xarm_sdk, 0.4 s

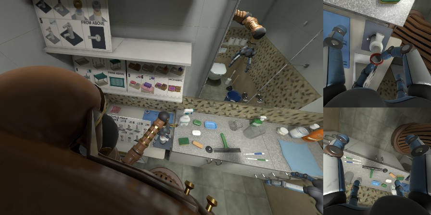R 388 -507 478, 0 0 -100, 0 100 0, 195, tips 0 -110 179, 109 0 179, 0 109 179, -109 0 179. L 411 232 200, -5 0 -100, -12 -99 1, 33, tips 0 27 163, 116 0 177, -1 -26 163, -116 0 177. Base. Head 33 54. Camera 94 36 1122, 49 32 -81, 54 -84 0
right.set_servo_cartesian([388.4, -506.7, 477.9, 179.9, -0.1, 179.9])
right.set_gripper_position(850)
right.move_thumb(0.0, -109.6, 178.9)
right.move_index(109.4, -0.1, 179.0)
right.move_middle(0.0, 109.4, 179.0)
right.move_ring(-109.4, -0.1, 179.0)
left.set_servo_cartesian([410.5, 231.6, 199.6, 179.4, 2.8, -7.0])
left.set_gripper_position(145)
left.move_thumb(0.0, 27.4, 163.2)
left.move_index(115.7, 0.1, 177.2)
left.move_middle(-0.5, -25.5, 162.9)
left.move_ring(-116.1, 0.2, 176.7)
base.move(0.0, 0.0, 0.0)
head.move(32.9, 54.1)

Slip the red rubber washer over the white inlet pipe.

right.set_servo_cartesian([388.7, -506.6, 477.9, 179.9, -0.1, 179.9])
left.set_servo_cartesian([409.4, 231.5, 188.4, 179.4, 2.7, -7.0])
left.set_gripper_position(80)
left.move_thumb(0.0, 23.4, 160.7)
left.move_index(115.5, 0.1, 177.2)
left.move_middle(-0.2, -20.3, 159.7)
left.move_ring(-115.8, 0.2, 176.9)
